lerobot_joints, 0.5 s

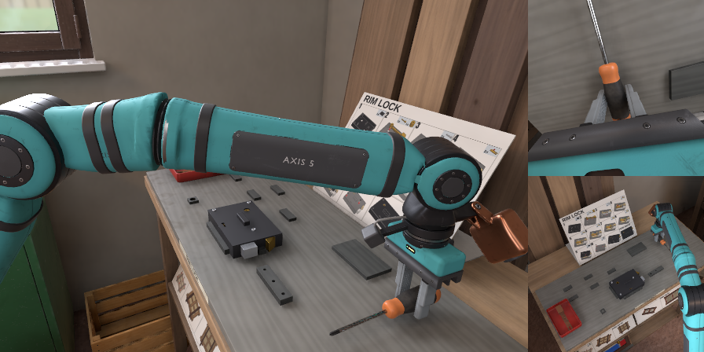R joints 24 30 68 0 81 -24, 871 -369 47, 0 0 -100, 1 100 0, 33. Camera 464 -708 478, 37 84 -41, 92 -40 0
{"j1.pos": 24.4, "j2.pos": 30.1, "j3.pos": 68.3, "j4.pos": -0.1, "j5.pos": 81.5, "j6.pos": -23.7, "grip.pos": 30}

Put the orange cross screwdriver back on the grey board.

{"j1.pos": 24.4, "j2.pos": 30.4, "j3.pos": 68.7, "j4.pos": -0.1, "j5.pos": 80.8, "j6.pos": -25.2, "grip.pos": 0}
